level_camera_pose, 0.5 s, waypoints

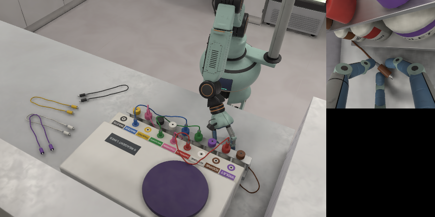R 279 1008 806, 33 73 -60, -34 69 64, 23, tips 0 -20 147, 17 9 146, -17 9 146. Base. Camera 1027, 1 70 71, 100 -1 0
R570752451533573440466569564023t500500500i500500500m500500500 B500500500

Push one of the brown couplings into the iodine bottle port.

R570752451533573440465569564015i494499501m507497501
